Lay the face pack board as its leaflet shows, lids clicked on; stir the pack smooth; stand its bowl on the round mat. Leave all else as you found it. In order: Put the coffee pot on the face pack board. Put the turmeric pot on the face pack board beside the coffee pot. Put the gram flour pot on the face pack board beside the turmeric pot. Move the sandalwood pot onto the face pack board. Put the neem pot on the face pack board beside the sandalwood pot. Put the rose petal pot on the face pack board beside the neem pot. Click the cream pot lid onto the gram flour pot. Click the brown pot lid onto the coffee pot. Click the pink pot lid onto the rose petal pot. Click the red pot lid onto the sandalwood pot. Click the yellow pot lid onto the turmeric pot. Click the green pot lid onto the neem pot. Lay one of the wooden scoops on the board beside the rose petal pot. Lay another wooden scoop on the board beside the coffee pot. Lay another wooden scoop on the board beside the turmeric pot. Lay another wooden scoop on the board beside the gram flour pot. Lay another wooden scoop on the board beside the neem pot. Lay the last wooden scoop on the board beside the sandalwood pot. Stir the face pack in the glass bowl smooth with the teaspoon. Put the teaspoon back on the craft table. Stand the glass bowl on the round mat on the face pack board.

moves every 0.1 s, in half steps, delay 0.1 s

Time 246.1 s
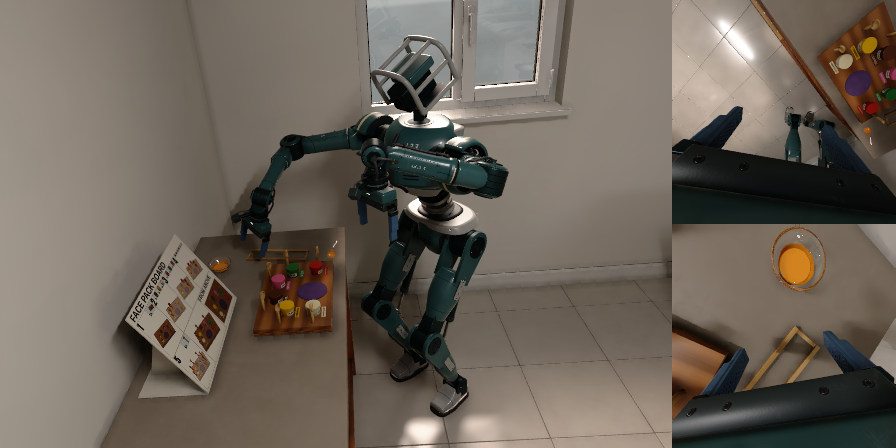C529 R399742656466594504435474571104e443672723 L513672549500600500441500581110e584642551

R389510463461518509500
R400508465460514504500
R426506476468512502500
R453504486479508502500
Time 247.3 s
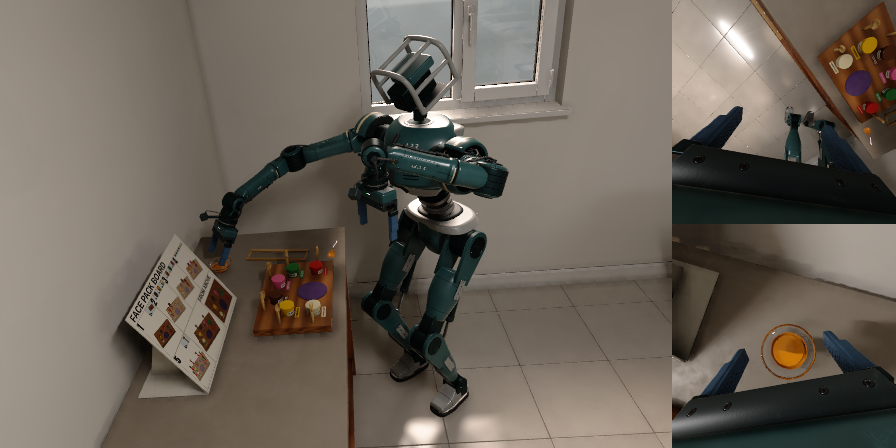C529 R370744646459588477450500587104e444679712 L513672549500600500441500581110e584642551

R504540504
R503534503
R501524501
R500512500
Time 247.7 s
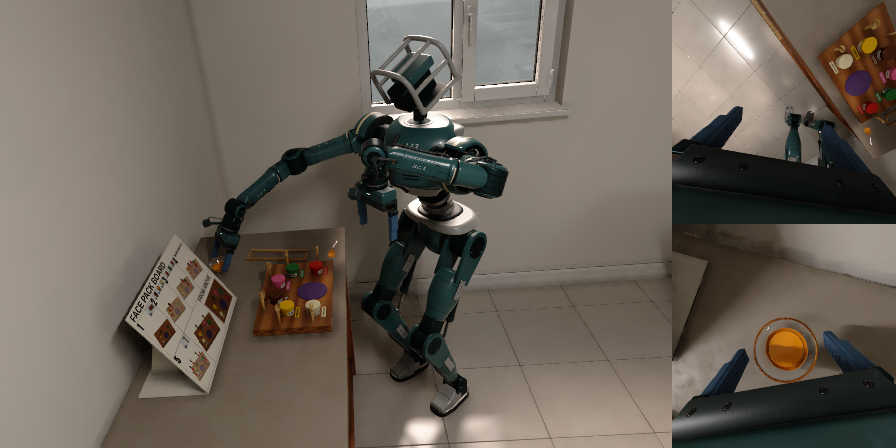C529 R371751647459588477450499587104e444682712 L513672549500600500441500581110e584642551

hold
hold
R500500500500500500471
hold
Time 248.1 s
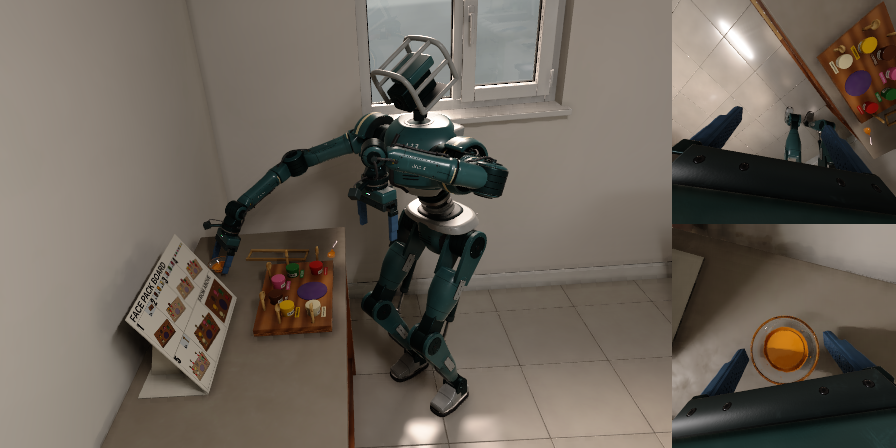C529 R371753647459588477450499587104e445683711 L513672549500600500441500581110e584642551

hold
hold
hold
hold
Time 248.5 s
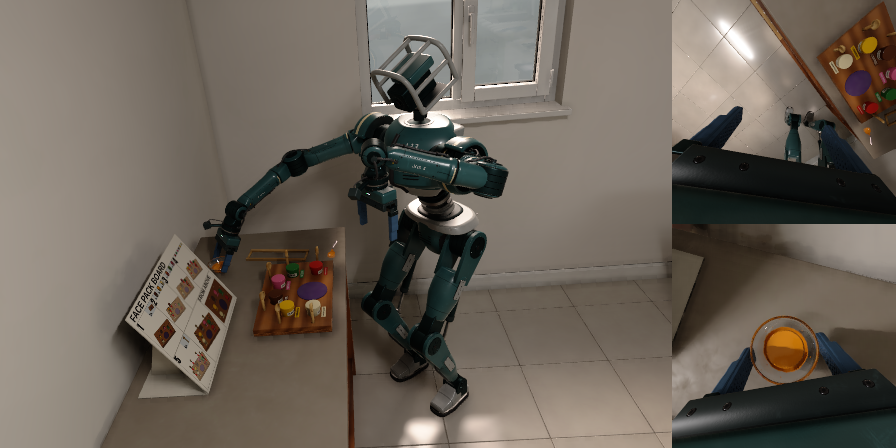C529 R371753647459588477450499587085e445683711 L513672549500600500441500581110e584642551

hold
hold
R500494500
R503486497
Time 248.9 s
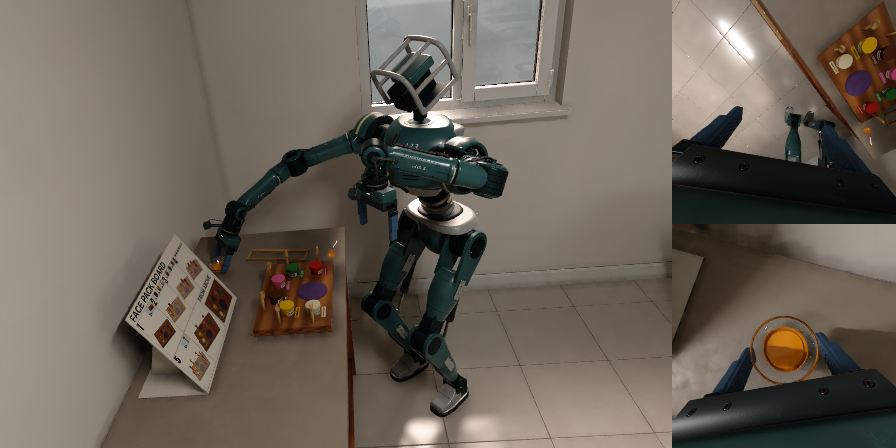C529 R371753647458588477450499587085e445683711 L513672549500600500441500581110e584642551

R510474493
R518466490
R529456484
R539452476
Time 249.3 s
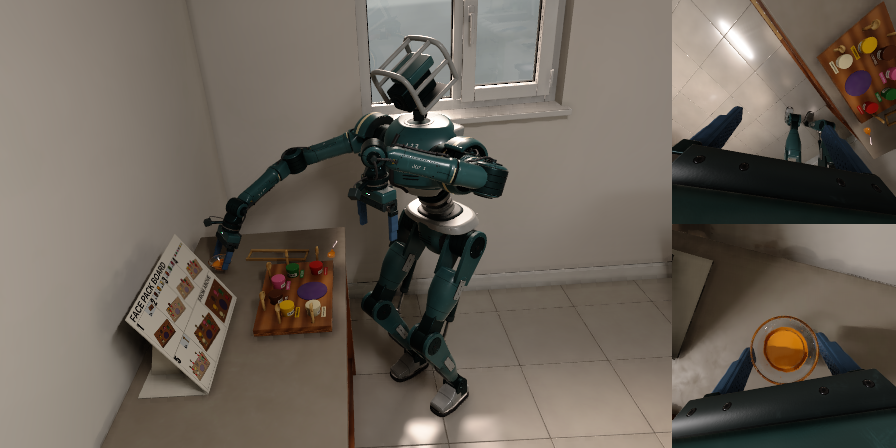C529 R373748646458588477450499587085e444681713 L513672549500600500441500581110e584642551

R552444469
R561444465
R566442463
R568444463
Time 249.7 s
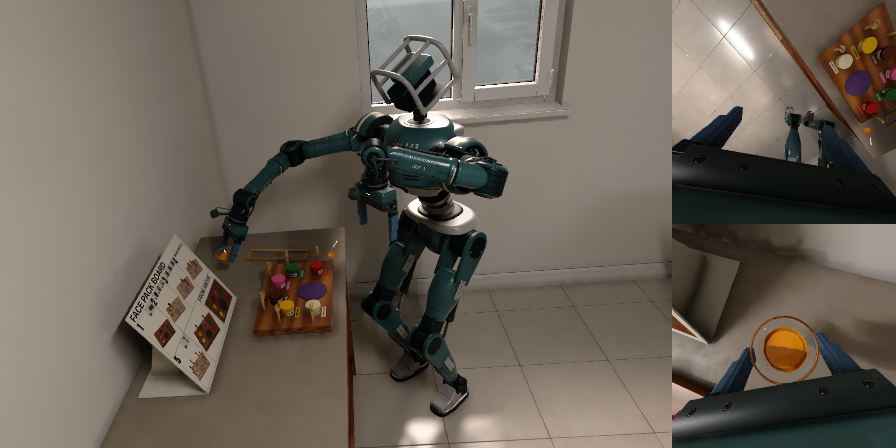C529 R383737640458588477450499587085e443675717 L513672549500600500441500581110e584642551

R571452460
R573460459501502499500
R575468453
R577474452e501484473
